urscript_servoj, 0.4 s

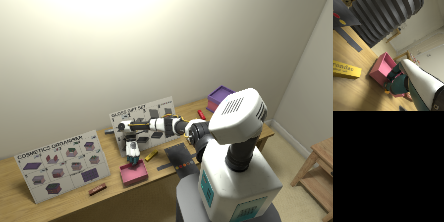R joints 6 51 58 100 -95 -133, 296 -478 834, 23 23 -95, -16 97 20, 0, tips 14 38 125, 18 51 123, 5 51 122, -10 40 67, -22 39 59. Torso joints 451. Base. Camera 270 294 1981, -17 -70 -69, -97 25 -2
servoj([0.0969, 0.8972, 1.0114, 1.7530, -1.6540, -2.3142])
rq_move(255)
set_thumb([0.014, 0.038, 0.125])
set_index([0.018, 0.051, 0.123])
set_middle([0.005, 0.051, 0.122])
set_ring([-0.010, 0.040, 0.067])
set_little([-0.022, 0.039, 0.059])
set_torso([0.451])
set_base([0.000, 0.000, 0.0000])

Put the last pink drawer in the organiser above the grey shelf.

servoj([0.1915, 0.9082, 0.8874, 1.8124, -1.7966, -2.3263])
set_thumb([0.016, 0.062, 0.115])
set_index([0.020, 0.039, 0.118])
set_middle([0.006, 0.039, 0.114])
set_base([0.000, 0.000, 0.0002])
